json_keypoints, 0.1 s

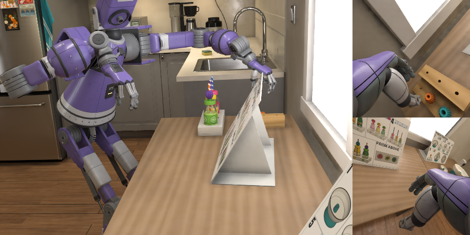R 405 -289 227, -1 0 -100, 97 -24 -1, 67, tips 15 6 125, 24 88 126, 7 88 125, -10 40 66. L 608 357 145, 1 0 -100, -99 -14 -1, 42, tips 15 -18 124, 24 -75 125, 6 -75 125, -10 -40 66. Base. Camera 1312 -1229 548, -57 77 -28, 81 58 -6
{"right": {"points": [406.3, -289.0, 346.6, 363.4, -278.4, 226.9, 447.5, -298.8, 226.3], "thumb": [15.1, 6.2, 124.6], "index": [23.5, 87.7, 125.6], "middle": [6.7, 87.7, 125.3], "ring": [-9.9, 40.3, 65.9]}, "left": {"points": [606.7, 357.0, 265.0, 576.8, 353.1, 144.8, 638.4, 361.7, 145.2], "thumb": [15.2, -18.2, 124.4], "index": [23.9, -75.3, 125.2], "middle": [5.9, -75.5, 124.9], "ring": [-10.0, -40.1, 65.6]}, "base": [0.0, 0.0, 0.000]}

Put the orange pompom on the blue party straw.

{"right": {"points": [405.9, -289.1, 346.6, 362.9, -278.4, 227.0, 447.3, -298.9, 226.3], "thumb": [15.2, 6.3, 124.7], "index": [23.5, 87.6, 125.6], "ring": [-9.9, 40.2, 66.0]}, "left": {"points": [604.6, 357.8, 230.1, 575.8, 353.6, 109.5, 637.8, 362.5, 110.7], "thumb": [15.3, -18.0, 124.4], "ring": [-10.5, -40.0, 65.5]}, "base": [0.0, -0.1, 0.000]}
